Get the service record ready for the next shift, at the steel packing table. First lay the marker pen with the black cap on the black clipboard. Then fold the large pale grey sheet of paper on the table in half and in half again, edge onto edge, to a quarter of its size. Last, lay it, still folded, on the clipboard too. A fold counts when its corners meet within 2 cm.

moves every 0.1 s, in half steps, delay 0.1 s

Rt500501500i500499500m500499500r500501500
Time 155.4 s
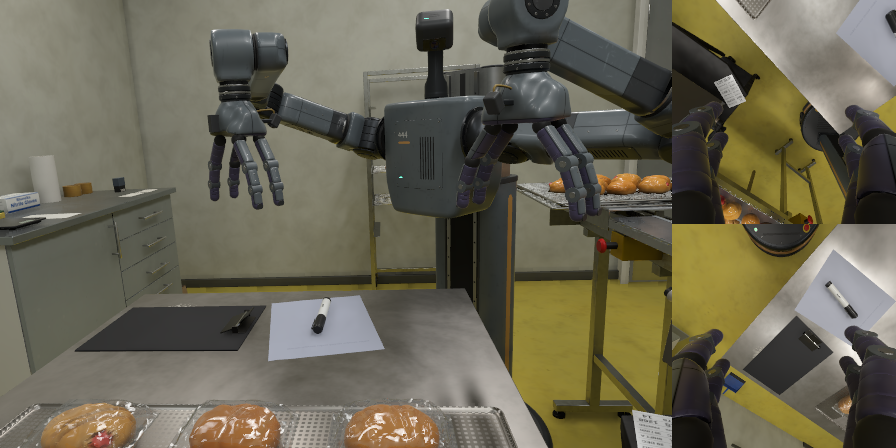C511 R454529477500600500563500423151t522413676i522587676m478587676r478413676e450478585 L567529419500600500437500577151t522588676i522412676m478412676r478588676e657509457

R506506497500496500500t500509500i500491500m500491500r500509500
R517518489500490500500t500512500i500488500m500488500r500512500
R530534478500480500500t500511500i500489500m500489500r500511500
R543546469500472500500t500508499i500490499m500490499r500510499
R551556464500468500500t500505500i500489500m500489500r500511500
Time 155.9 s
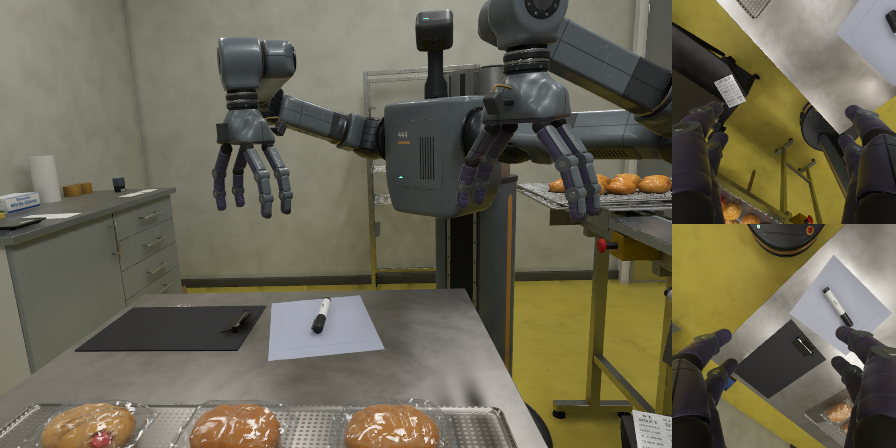C511 R459534474500600500572500430130t522425676i522575676m478575676r478425676e451480582 L567529419500600500437500577151t522588676i522412676m478412676r478588676e657509457

R555560463500466500500t500505500i500489500m500489500r500511500e511520463
R555560465500466500500t500506500i500488500m500488500r500512500e513520463
R555558465498464500500t500508500i500489500m500489500r500511500e513524463
R555560463498464500500t500508500i500489500m500489500r500511500e515528461
R555558463500466500500t500508500i500488500m500488500r500512500e519528459
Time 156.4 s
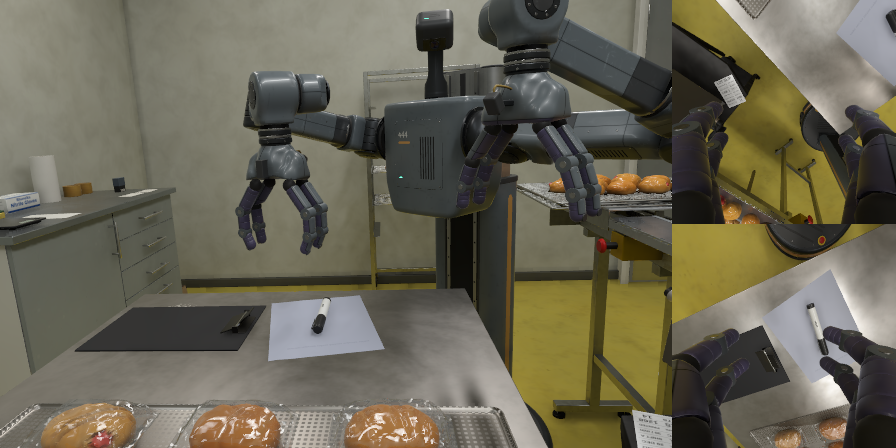C511 R476552463500600500592500461100t522436676i522556676m478556676r478444676e455488569 L567529419500600500437500577151t522588676i522412676m478412676r478588676e657509457

R555558463500466500500t500509500i500488500m500488500r500512500e524526456
R553558464498466500500t500509500i500488500m500488500r500512500e524524458
R545552472498472500500t500509500i500488500m500488500r500512500
R530544480498482500500t500509500i500488500m500488500r500512500
R517540489498490500500t500511500i500488500m500488500r500512500
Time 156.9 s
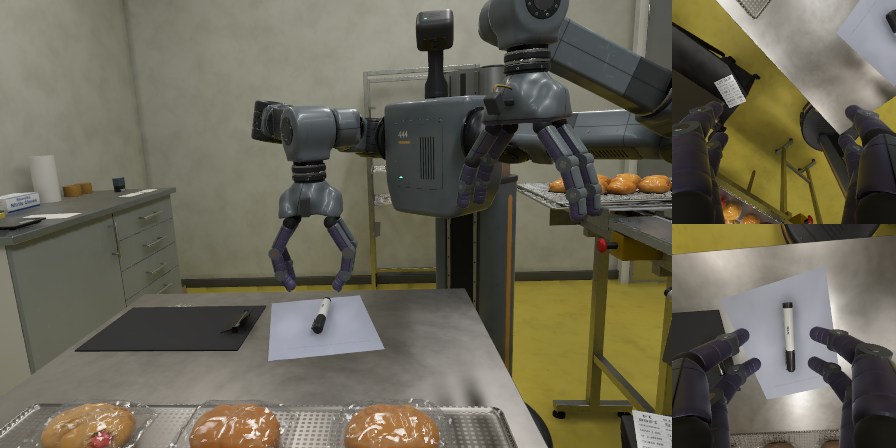C511 R489568454500600501599500488069t522450676i522539676m478539676r478461676e461495559 L567529419500600500437500577151t522588676i522412676m478412676r478588676e657509457

R504536496t500512500i500488500m500488500r500512500
R502524500t500512500i500494500m500494500r500506500
R500508502t500512500i500495500m500495500r500505500
Rt500512500
R500500500t500504499i500491498m500491498r500509498
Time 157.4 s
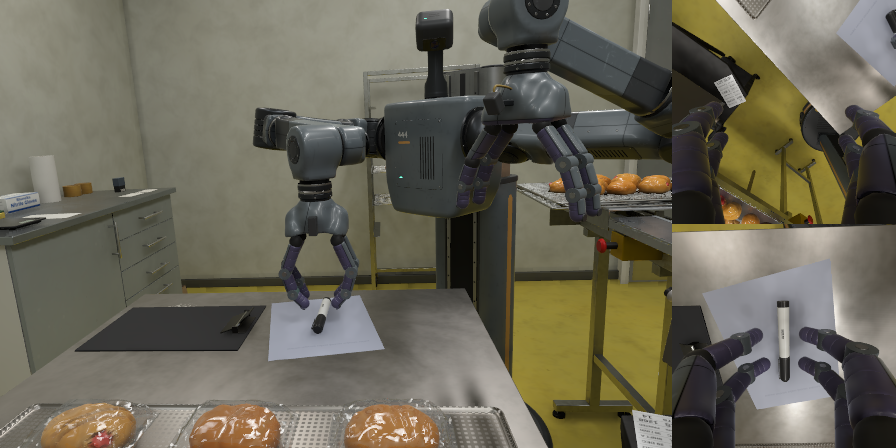C511 R490573454500600500599500490040t522469676i522528676m478528676r478472676e461498558 L567529419500600500437500577151t522588676i522412676m478412676r478588676e657509457

R500500500t500501500i500499500m500499500r500501500
R500508500t500505500i500496500m500496500r500504500
R500520500t500504501i500499501m500499501r500501501
R500528500t500505500
R498528502500498500500i500497499m500497499r500503499
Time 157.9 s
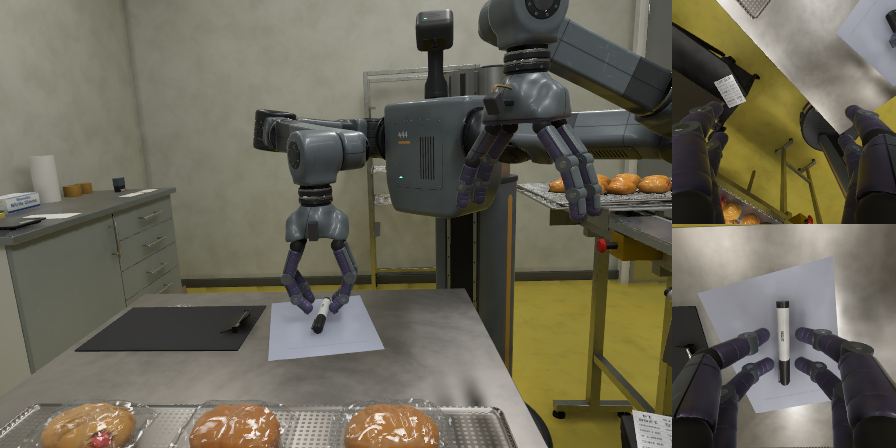C511 R490577453500600500599500490029t522474676i522523676m478523676r478477676e461500558 L567529419500600500437500577151t522588676i522412676m478412676r478588676e657509457

R500520502t500505498i500493498m500493498r500507498
R500508500t500502500i500501500m500501500r500499500
Ri500502501m500502501r500498501
Rt500499501i500502501m500502501r500498501
Rt500504500i500496500m500496500r500504500
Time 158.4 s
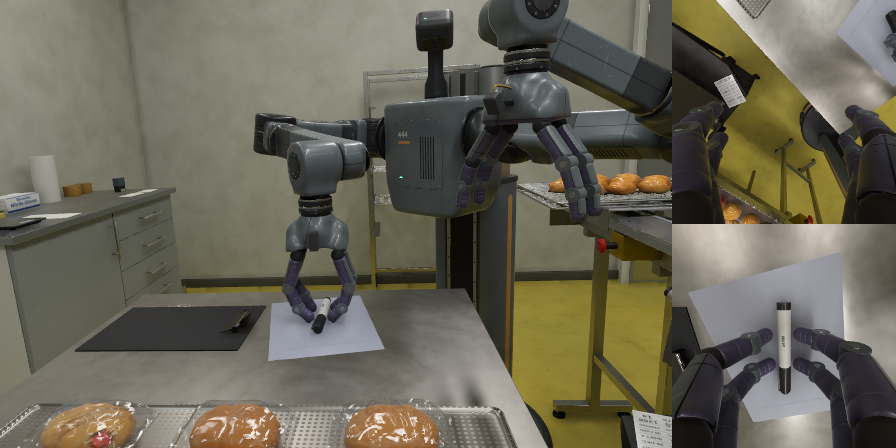C511 R489579453500600500600500491025t522477676i522521676m478521676r478479676e461501558 L567529419500600500437500577151t522588676i522412676m478412676r478588676e657509457

Rt500505500
Rt500505500i500495500m500495500r500505500
Rt500505500i500496500m500496500r500504500
Rt500505500i500496500m500496500r500504500
Rt500502500i500495500m500500501r500501500
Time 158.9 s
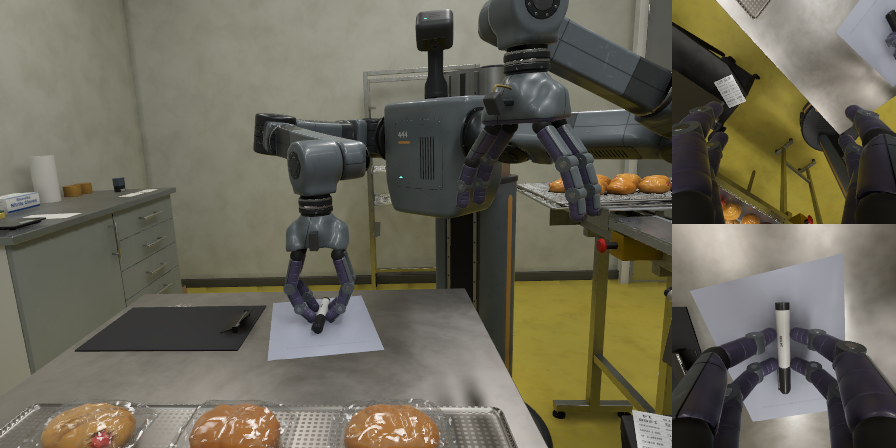C511 R490579453500600500600500491014t522484676i522517676m478517676r478483676e461501558 L567529419500600500437500577151t522588676i522412676m478412676r478588676e657509457

Rt500503498i500495498m500495498r500505498
Rt500505498i500492497m500492497r500508497
hold
hold
R498480502500506500500e500484504
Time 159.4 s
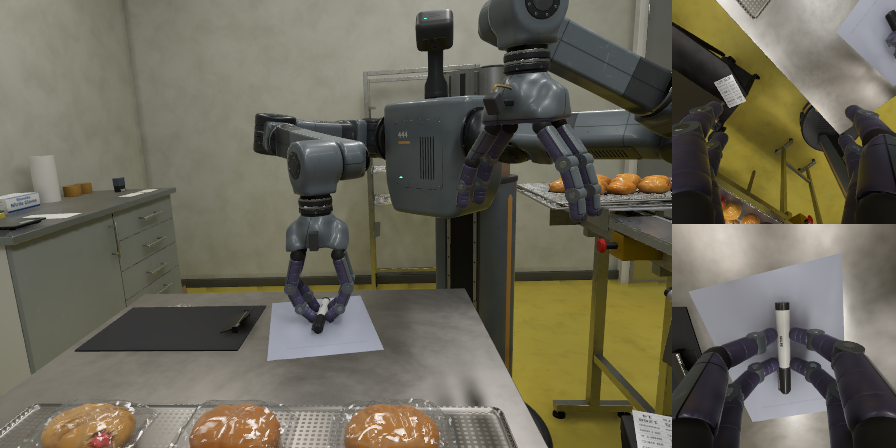C511 R489579453500600500600500491012t522484676i522515676m478516676r478484676e461501558 L567529419500600500437500577151t522588676i522412676m478412676r478588676e657509457

R492458503500514500500e497476508
R480436504500528500500e495472512
R467430509500540500500e493468515
R451452512500550500500e488474521
R441482515500558498500e484488523
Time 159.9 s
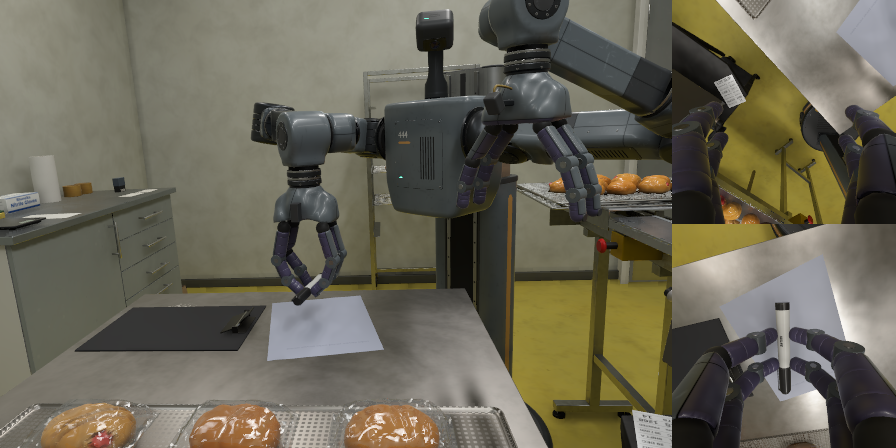C511 R482565455500600499592500461012t522484676i522515676m478516676r478484676e459494561 L567529419500600500437500577151t522588676i522412676m478412676r478588676e657509457

R434498517502562498500e484496525
R432500516502560500500e486496523
R434500517500560500500e486494521
R434500517500560500500
R434500519500560500500
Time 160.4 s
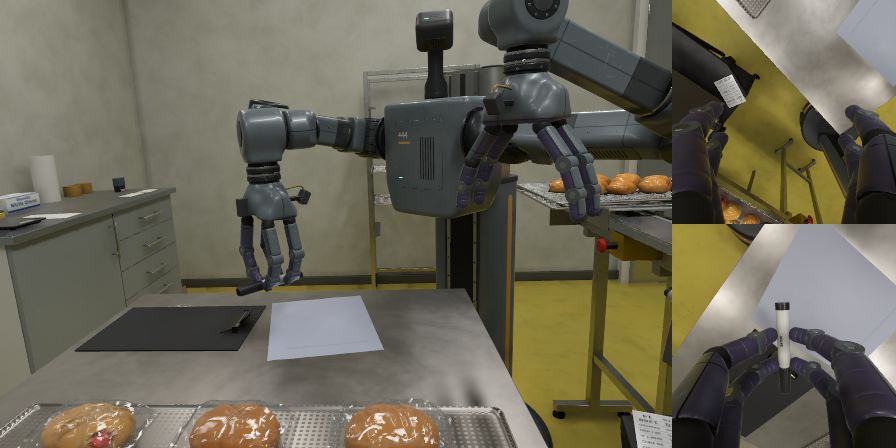C511 R464565460501600500554500416012t522484676i522515676m478516676r478484676e455492568 L567529419500600500437500577151t522588676i522412676m478412676r478588676e657509457

R434500517500560502500
R432500516502560502500e493494517
R436502517502558500500e495492514
R447520514500548500500
R459538511500534500500
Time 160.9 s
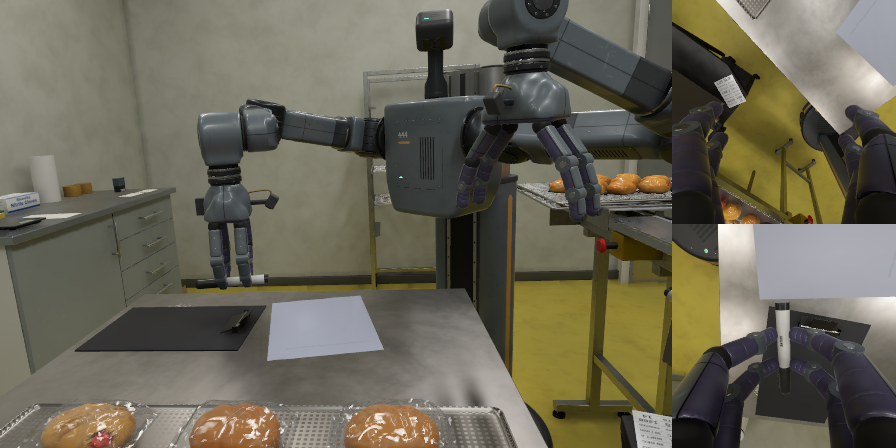C511 R446567464500600500502500400012t522484676i522515676m478516676r478484676e452493572 L567529419500600500437500577151t522588676i522412676m478412676r478588676e657509457

R471544508500522500500
R482540504500512502500
R494524501
hold
R500500502500500500500
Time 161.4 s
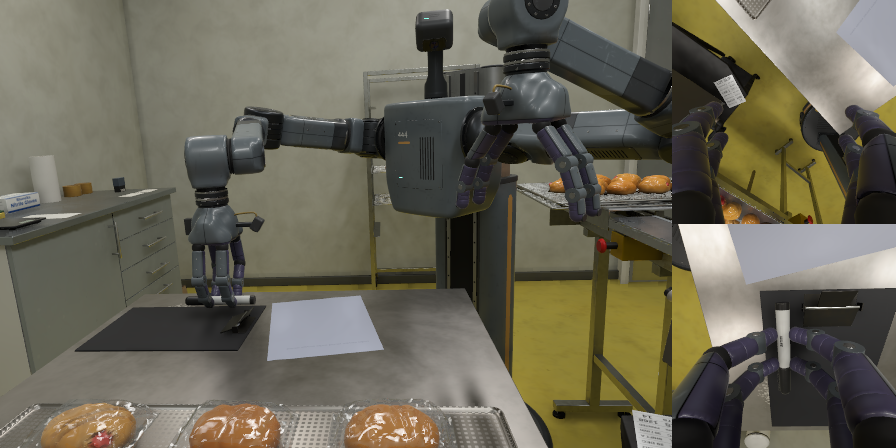C511 R442575465500600500491500400012t522484676i522515676m478516676r478484676e451496572 L567529419500600500437500577151t522588676i522412676m478412676r478588676e657509457

R500500502
hold
R500506500498500500500
R500514500
R498518500500502500500
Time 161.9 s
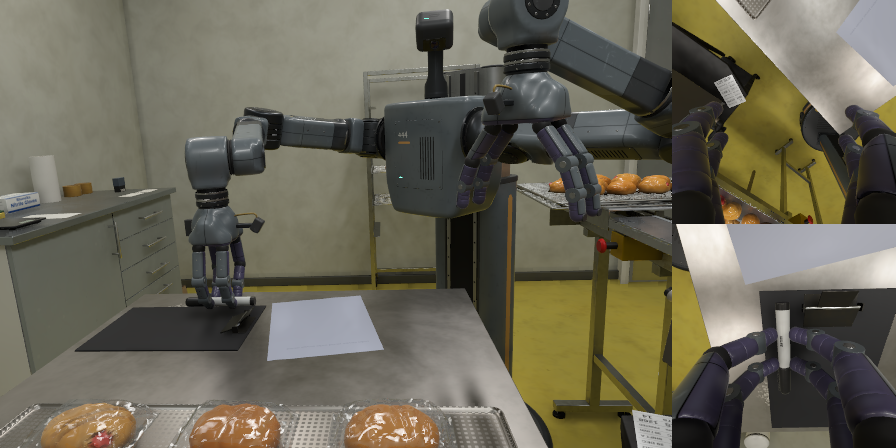C511 R442577465500600500490500400012t522484676i522515676m478516676r478484676e451497573 L567529419500600500437500577151t522588676i522412676m478412676r478588676e657509457

R498516500t500504498i500495498m500494498r500505498
R500508500t500501500i500498500m500498500r500502500
Rt500499500i500501500m500501500r500499500
Rt500498500i500502500m500502500r500498500
R500502500t500497500i500503500m500504500r500497500
Rt500496500i500504500m500504500r500496500
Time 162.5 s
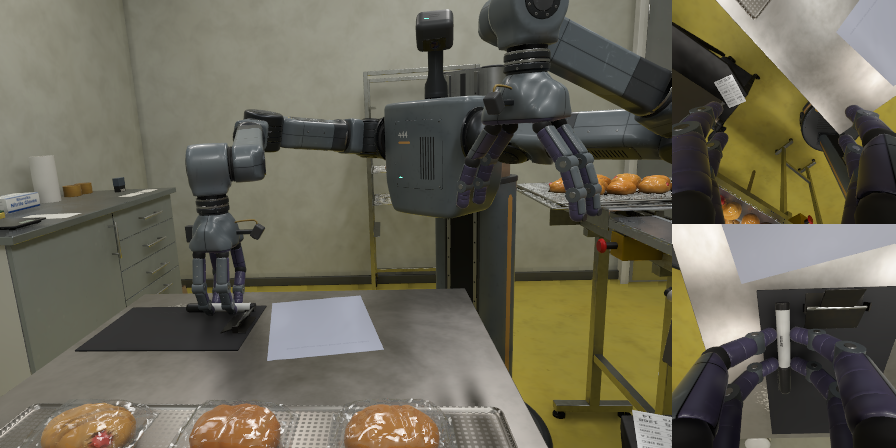C511 R441579465500600500489500401016t522482676i522517676m478518676r478482676e451498572 L567529419500600500437500577151t522588676i522412676m478412676r478588676e657509457

Rt500496500i500504500m500504500r500496500
Ri500504500m500504500
hold
Ri500501500m500501500
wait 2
R500478500t500499500i500501500m500501500r500498500
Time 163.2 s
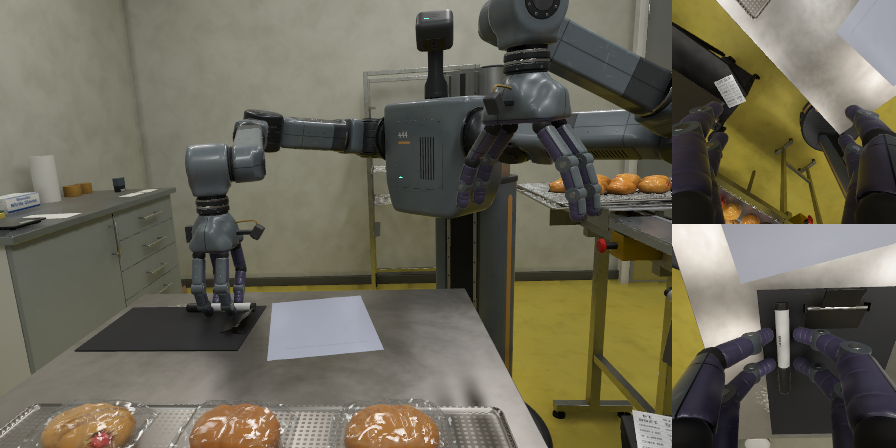C511 R442579465500600500490500401024t522478676i522521676m478522676r478479676e451498572 L567529419500600500437500577151t522588676i522412676m478412676r478588676e657509457

R504454500t500496500i500505500m500505500r500495500e502476502
R525438492500496500500t500488500i500513500m500513500r500487500e508466497
R552438482500492500500t500486500i500514500m500514500r500486500e513472485
R579460469500488500500t500490500m500510500e520480474
R598486460500486500500e527488460
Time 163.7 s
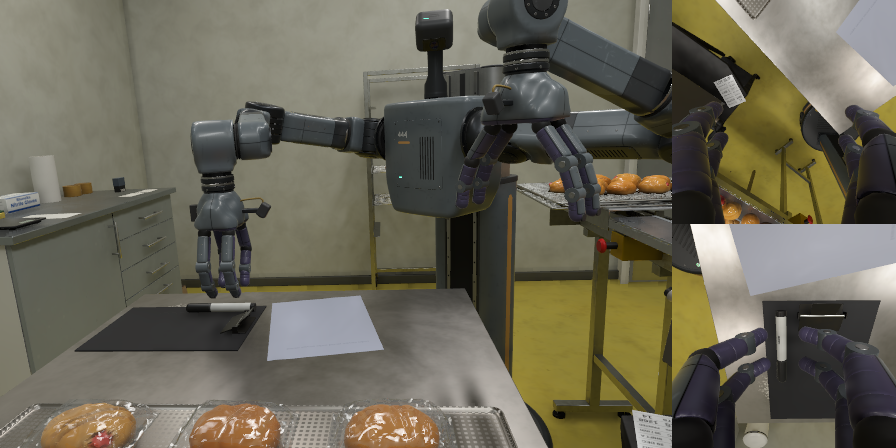C511 R450566462500600499494499400048t522466676i522533676m478534676r478467676e454492570 L567529419500600500437500577151t522588676i522412676m478412676r478588676e657509457

R604496459500484500500
R606496461500484500500
R604502461500486500500 L500498502
R600508462500488500500e538504455
R579518471500492500500e533502463
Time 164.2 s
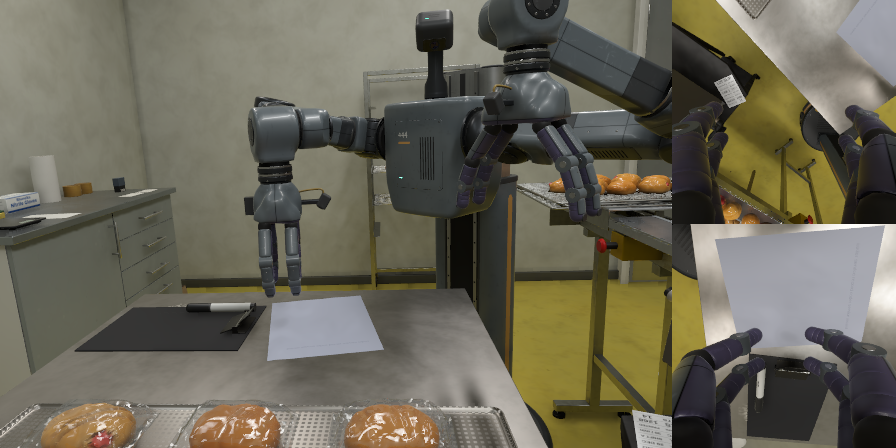C511 R479565451500600500508500400053t522464676i522536676m478536676r478463676e464492557 L567529419500600500437500577151t522588676i522412676m478412676r478588676e657509457

R552526480500494500500
R525532490
R506534499
R500522502
R500506500
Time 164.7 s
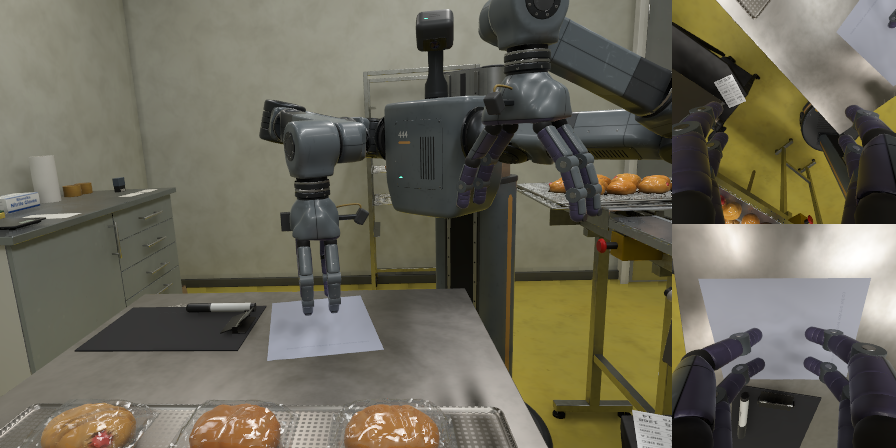C511 R489572447500600500512501401053t522464676i522536676m478536676r478463676e467495553 L567529419500600500437500577151t522588676i522412676m478412676r478588676e657509457

R500498500498500500500
hold
hold
hold
hold
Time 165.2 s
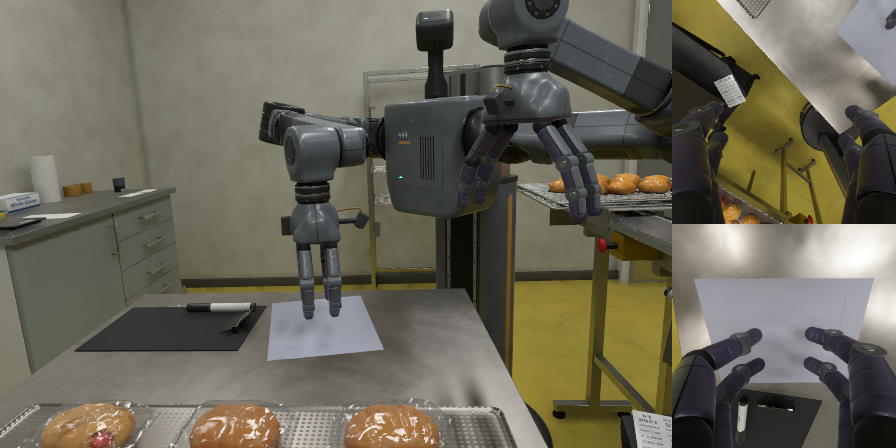C511 R489573447500600500512500401053t522464676i522536676m478536676r478463676e466495553 L567529419500600500437500577151t522588676i522412676m478412676r478588676e657509457

hold
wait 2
R498514502500502500500
R498526502
R498528500500502500500
R498524500
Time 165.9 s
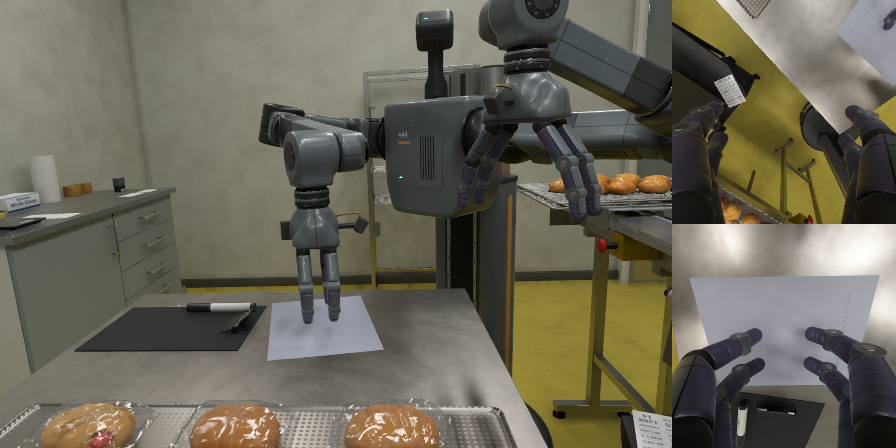C511 R488577447500600500511500401053t522464676i522536676m478536676r478463676e466497553 L567529419500600500437500577151t522588676i522412676m478412676r478588676e657509457

R500518502
R500512502e502498496
hold
hold
hold
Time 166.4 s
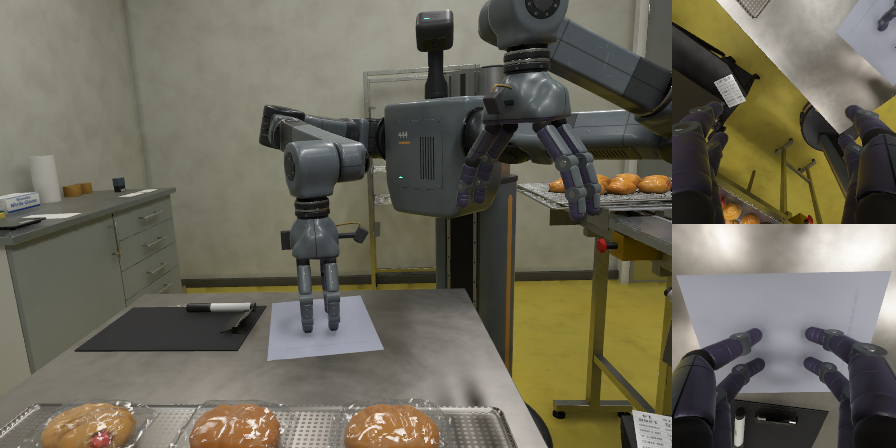C511 R488579447500600499510499401053t522464676i522536676m478536676r478463676e466497553 L567529419500600500437500577151t522588676i522412676m478412676r478588676e657509457

hold
hold
R500504500t500504500i500496500m500496500r500504500
Rt500505500i500495500m500495500
Rt500505500r500504500
Rt500505500i500495500m500495500r500504500
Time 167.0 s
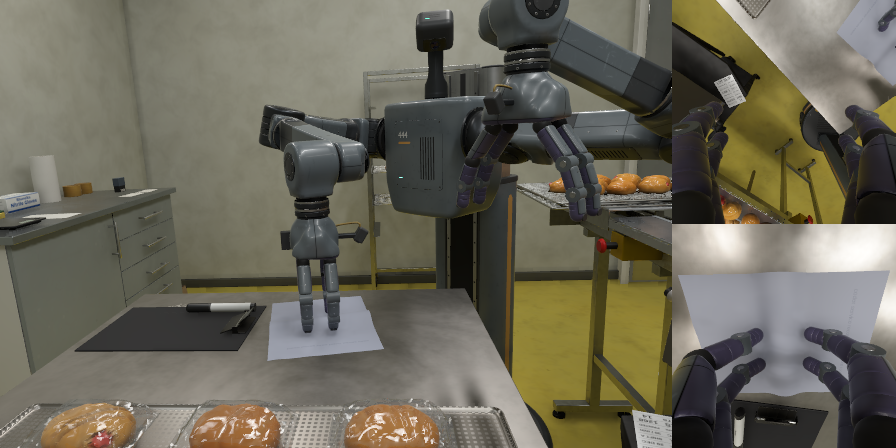C511 R488579447500600500510500401048t522466676i522534676m478534676r478465676e466497553 L567529419500600500437500577151t522588676i522412676m478412676r478588676e657509457

Rt500505500i500496500m500495500r500504500
Rt500505500i500496500r500504500
Rt500505500i500496500m500495500r500504500
Rt500505500i500496500m500495500r500504500
Rt500505500i500496500r500504500
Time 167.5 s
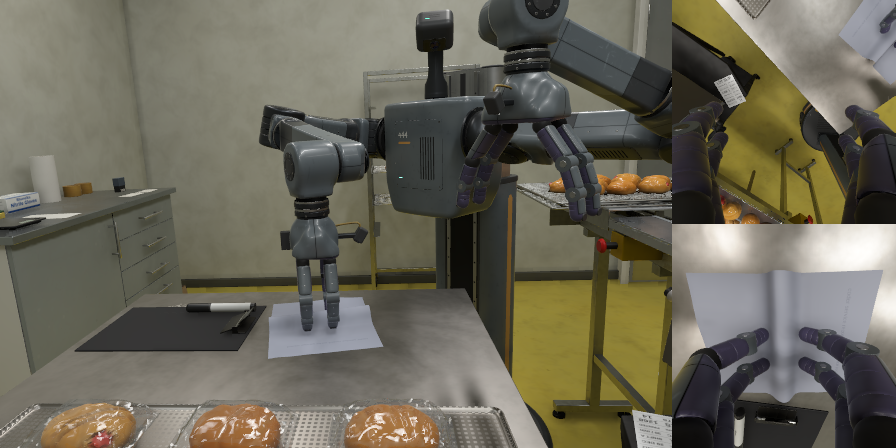C511 R488579447500600500510500401034t522474676i522527676m478528676r478472675e466497553 L567529419500600500437500577151t522588676i522412676m478412676r478588676e657509457

Rt500505500i500496500m500496500r500504500
Rt500505500i500496500m500496500r500504500
Rt500505500i500496500m500496500
Rt500505500i500496500m500496500r500504500
Rt500504500i500496500m500496500
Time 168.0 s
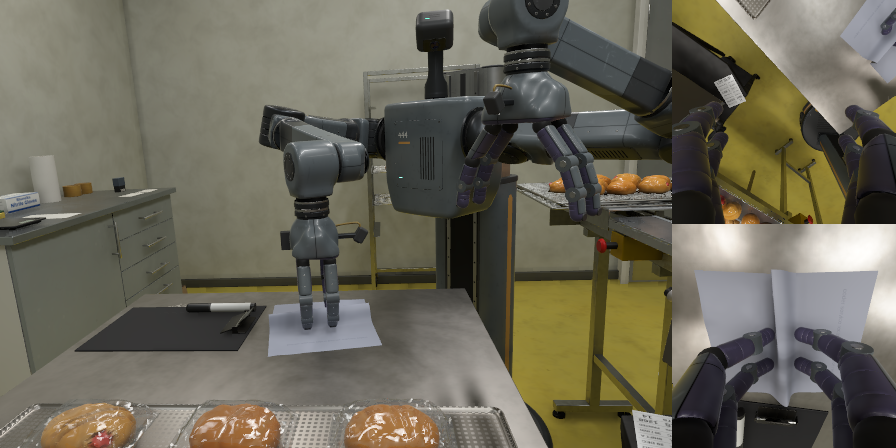C511 R488579447500600500510500401021t522481676i522522675m478522676r478477675e466497553 L567529419500600500437500577151t522588676i522412676m478412676r478588676e657509457

Rt500504500i500496500m500496500r500503500
Rt500504500i500496500m500496500r500503500
Rt500504501i500496501m500496501r500503501
Rt500504501i500496501m500496501r500503501
Rt500504500i500496500m500496500r500504500
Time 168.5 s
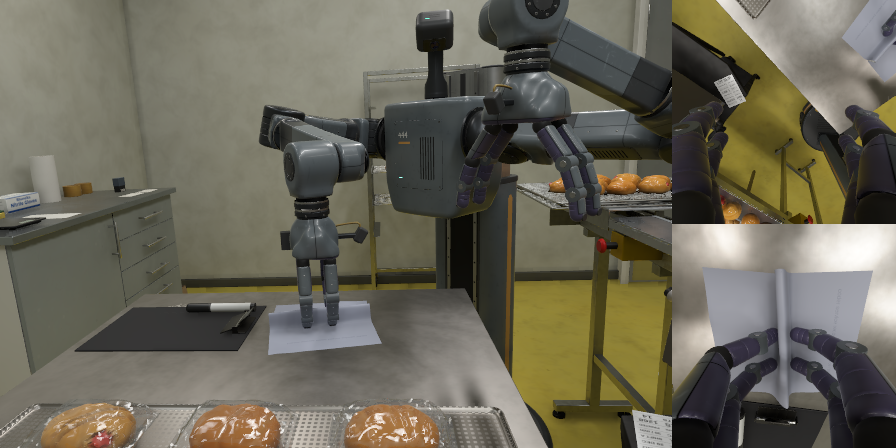C511 R488579447500600499510499401009t522488676i522516676m478516676r478482676e466497553 L567529419500600500437500577151t522588676i522412676m478412676r478588676e657509457

Rt500506500i500494500m500494500r500505500
Rt500506500i500494500m500494500r500505500
Rt500505500m500495500r500504500
Rt500501500i500494500m500494500r500505500
Ri500498499m500494499r500505500
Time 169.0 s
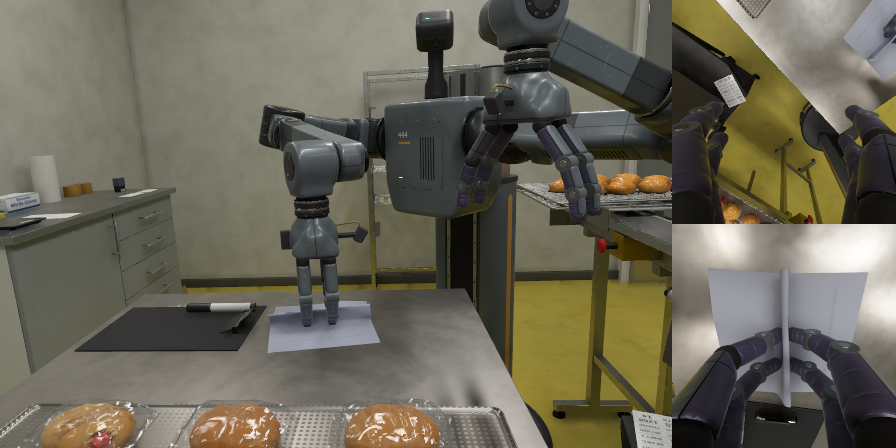C511 R488579447500600499510499401000t522493677i522512677m478510676r478488676e466497553 L567529419500600500437500577151t522588676i522412676m478412676r478588676e657509457

Rm500494499
Rm500493499r500506500
Rt500506498i500492497m500492497r500506498
Rt500513493i500480491m500481490r500518491
Rt500521489i500470485m500470483r500528484
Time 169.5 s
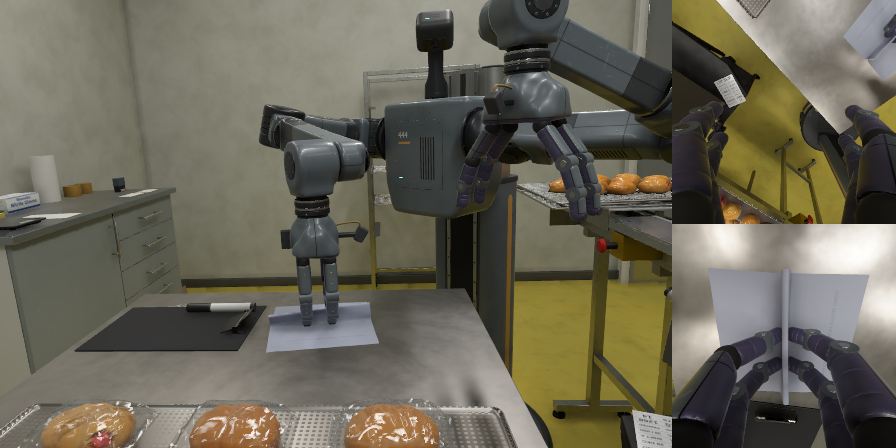C511 R488579447499600499510499401000t522493677i522512677m478508677r478490677e466497553 L567529419500600500437500577151t522588676i522412676m478412676r478588676e657509457

Rt500523487i500467482m500467480r500531482
R500504502m500468481r500531483
R500502502
R500498502t500522488
R500492502
R500486500
R500480500
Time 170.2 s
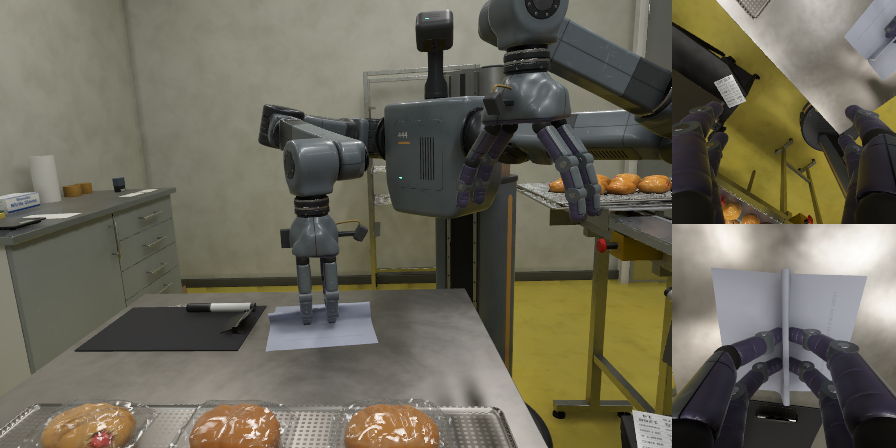C511 R488578447500600499510500401000t522493676i522511676m478508677r478490676e466497553 L567529419500600500437500577151t522588676i522412676m478412676r478588676e657509457

R500480500
R500488502
hold
hold
hold
R500482502492502499500
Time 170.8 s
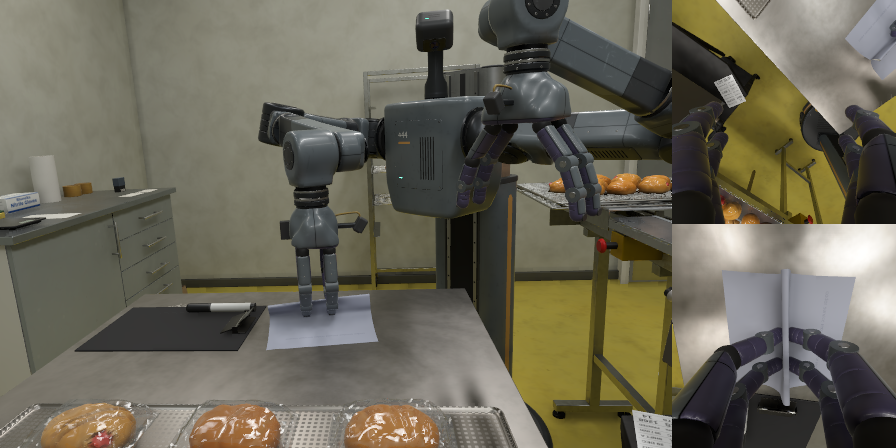C511 R488575447500600500510500401000t522493676i522511676m478508677r478490676e466496553 L567529419500600500437500577151t522588676i522412676m478412676r478588676e657509457

R499460506480502498500
R499432512466500495500e446466574
R499416514452500494500e433466603
R497426510442500493500e434482611
R500452502438500493500e443508606
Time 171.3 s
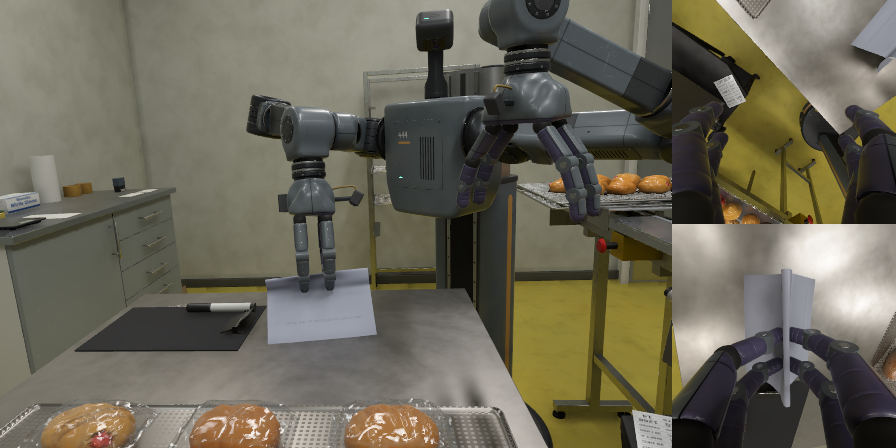C511 R488559448502595469509469405000t522494676i522511676m478508677r478490676e451489575 L567529419500600500437500577151t522588676i522412676m478412676r478588676e657509457

R501476494442500493500
R501492490448500494500e468530570
R500508496452500496500e473540564
R501532512460498497500
R500550526468498495500
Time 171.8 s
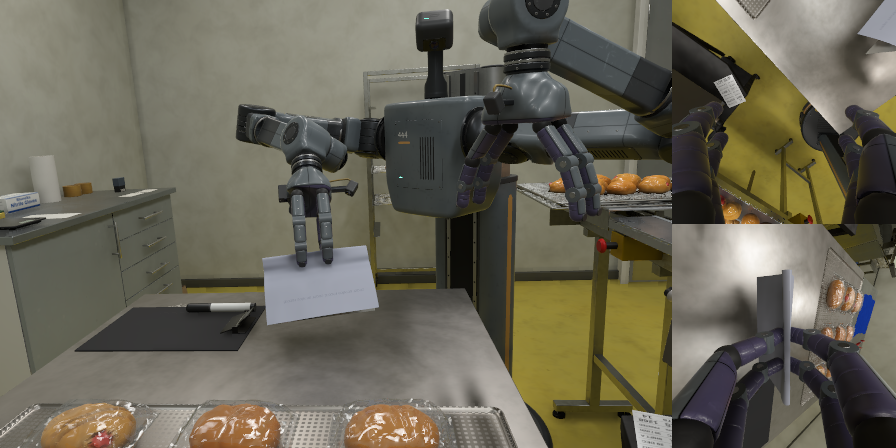C511 R488554446506569427506427432000t522494676i522511676m478508677r478490676e442499595 L567529419500600500437500577151t522588676i522412676m478412676r478588676e657509457

R497560536478500496500
R496564542488500499500
R497558540
R497548538
R495538534
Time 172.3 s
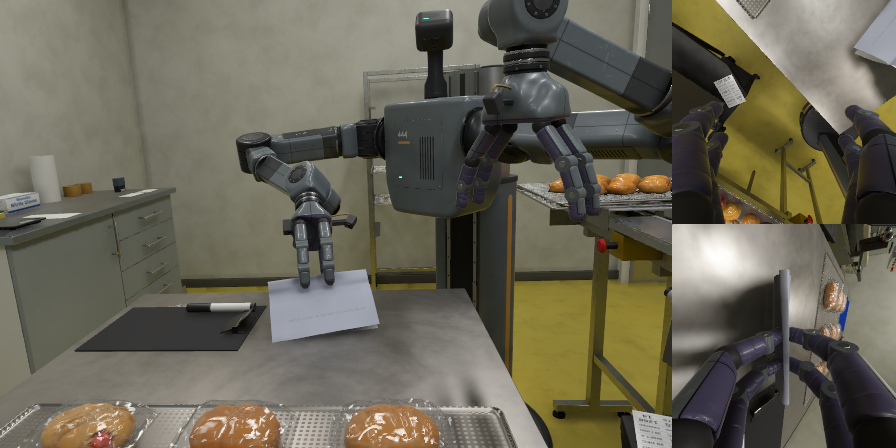C511 R488569456508558419505418442000t522494676i522511676m478509677r478490676e440517609 L567529419500600500437500577151t522588676i522412676m478412676r478588676e657509457

R495532530i500468483r500530484e499514530
R496520518t500514492i500476488m500477487r500521489
Rt500499497i500494495m500495495r500504496
Rt500489500i500506499m500508499r500492500
Rt500488500i500509500m500510499r500490501
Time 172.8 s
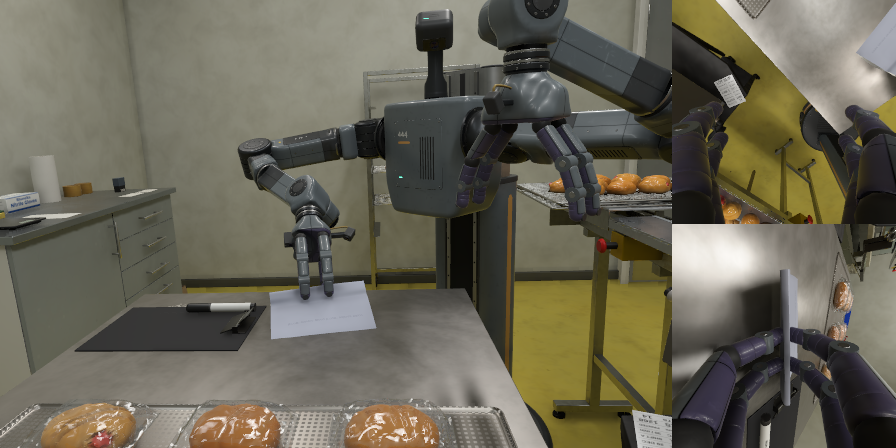C511 R487575461508558419505418442000t522492675i522510675m478509676r478490674e440519613 L567529419500600500437500577151t522588676i522412676m478412676r478588676e657509457

Rt500488501i500511502m500512501r500489502
Rt500496500i500505501m500506500r500495501
Rm500502500
Ri500498500m500498500r500502500
Rt500505498i500491497m500491497r500509497
Rt500510496i500485494m500485494r500516494
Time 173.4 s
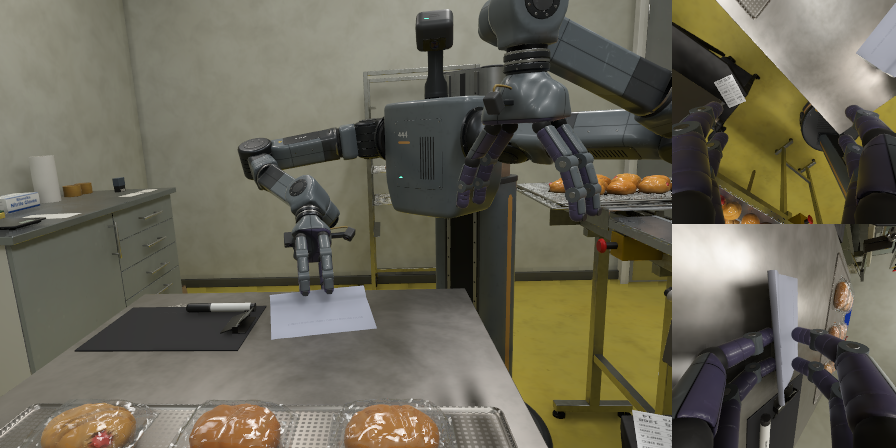C511 R487575461508558419505418442018t522481675i522518676m478518675r478482676e440519613 L567529419500600500437500577151t522588676i522412676m478412676r478588676e657509457

Rt500510496i500484494m500484494r500516494
Rt500505498i500492497m500492497r500508497
Rt500500501i500500501m500498500r500502500
Rt500499502i500502502m500500501r500500501
Rt500498502i500504502m500502502r500499501
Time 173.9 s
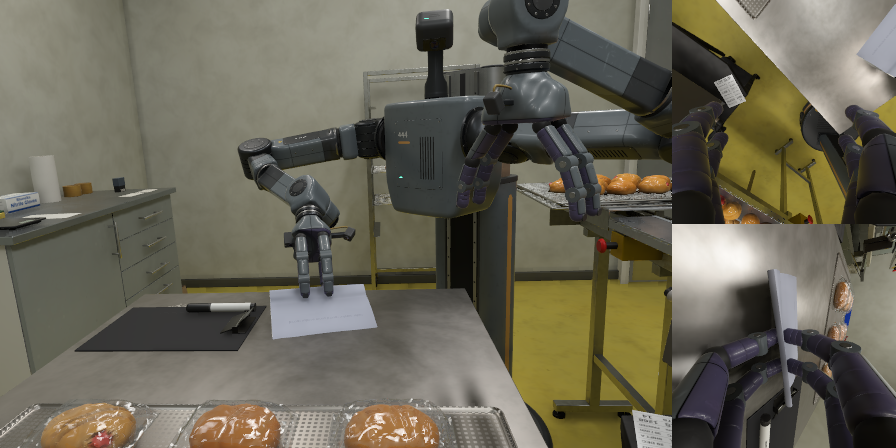C511 R487575461508558419505418442000t522488673i522507672m478510672r478491673e440519613 L567529419500600500437500577151t522588676i522412676m478412676r478588676e657509457

Rr500498501
Ri500503501
Rt500499501i500502501m500501501r500498501
R499500506t500499501i500502501m500502501
R498498524498500500500t500498501i500504501m500504501r500497501
R497496540t500496500i500506501m500506501r500494501
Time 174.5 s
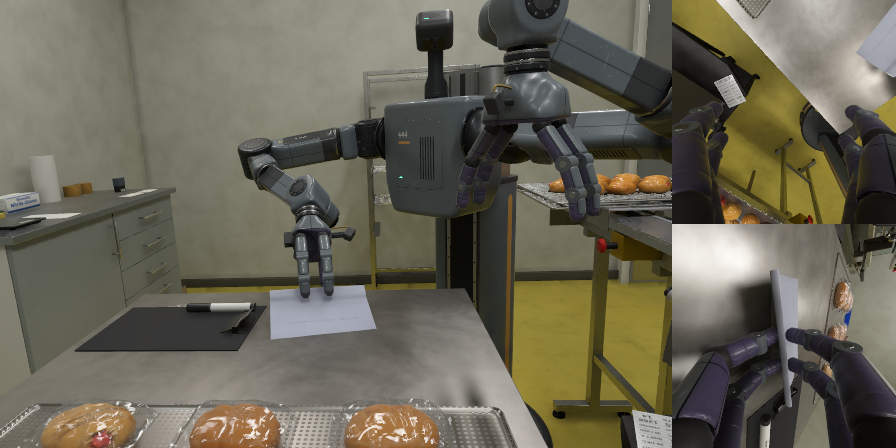C511 R487575462508558419505418443007t522486675i522512674m478512675r478488675e440519615 L567529419500600500437500577151t522588676i522412676m478412676r478588676e657509457

R496492548500498502500t500495500i500507501m500507501r500493501
R496486544505494506500t500494500i500507501m500507501r500492501
R496474522515486517500t500488501i500513501m500513501r500486501e496450500
R498466500524478528500t500481500i500520500m500519500r500480500e495448467
R501462490531472533500t500478500i500523500m500523500r500477500e496448448 Le502498500
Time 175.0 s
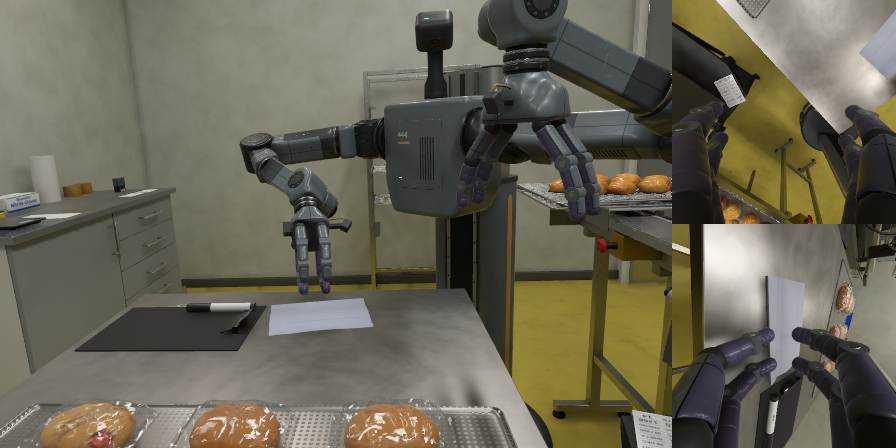C511 R485570472508563423518423438030t522475676i522524676m478524676r478475676e439511620 L567529419500600500437500577151t522588676i522412676m478412676r478588676e657510457

R503456488533468535500e502434432
R505464486533464535500
R504474482533460535500
R504486480531456533500
R504494478530452529500
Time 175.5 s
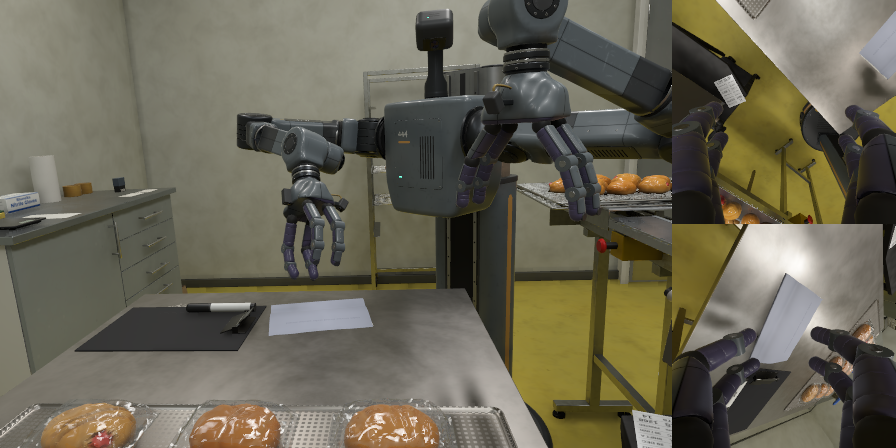C511 R486562469505585448561456434069t522456676i522544676m478544676r478456676e441494600 L567529419500600500437500577151t522588676i522412676m478412676r478588676e657509457

R502500478530450527500
R502502478530450525500
R502502476530448521500
R502502476529446516500e537486419
R502506474529446514500
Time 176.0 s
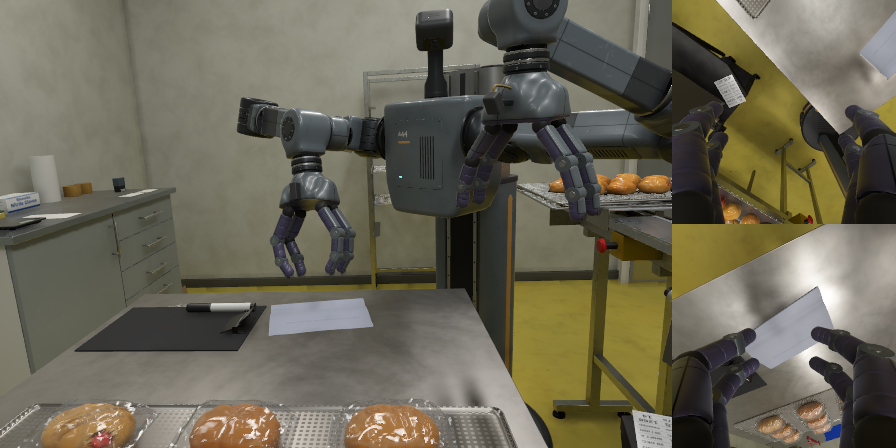C511 R487563463503597477593489466069t522456676i522544676m478544676r478456676e450488579 L567529419500600500437500577151t522588676i522412676m478412676r478588676e657509457

R502508472529446512500
R504518474523452508500
R504528476516462503500
R501536484508476503500
R499538494
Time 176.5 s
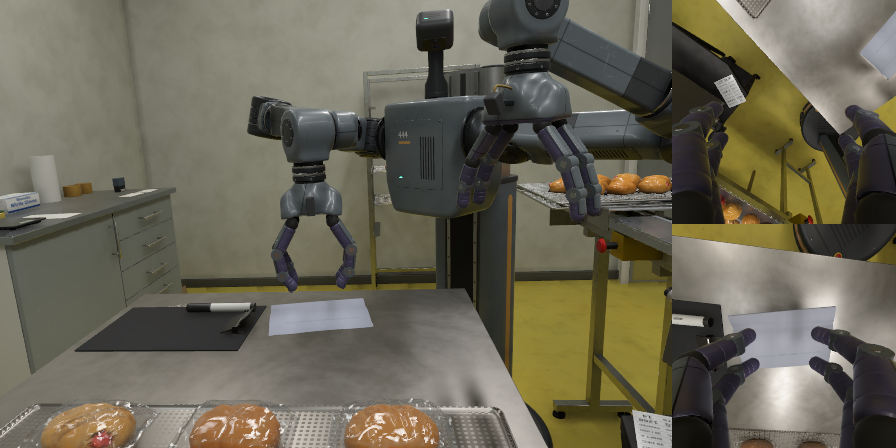C511 R488568457501600499600499508069t522456676i522544676m478544676r478456676e459493562 L567529419500600500437500577151t522588676i522412676m478412676r478588676e657509457

R498526500e502502494
R500510500e502494498
R500500500500500500500
hold
hold
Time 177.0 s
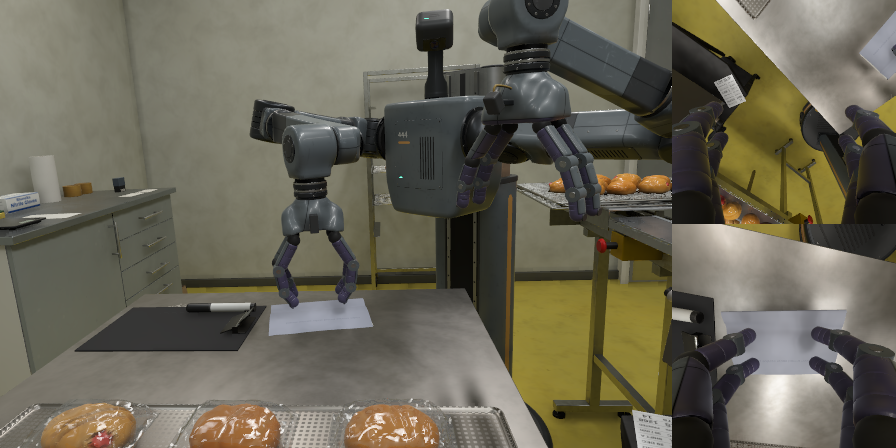C511 R488573456500600500599500510069t522456676i522544676m478544676r478456676e460493561 L567529419500600500437500577151t522588676i522412676m478412676r478588676e657509457

R500510504
R499522506
R499528508
R498524506500502500500
R498518504
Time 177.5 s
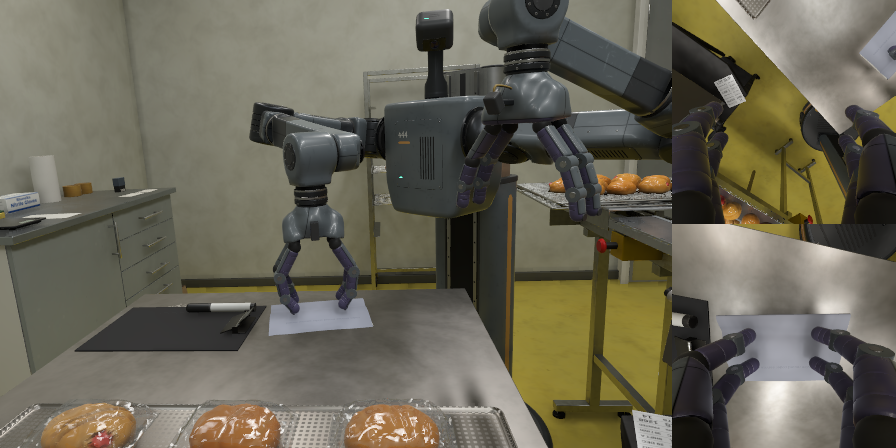C511 R488577458500600500599500510069t522456676i522544676m478544676r478456676e459496561 L567529419500600500437500577151t522588676i522412676m478412676r478588676e657509457

R500514502
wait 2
R500504500i500501500
hold
Rt500501500i500499500m500498500r500502500
Rt500505500i500495500m500495500r500505500
hold
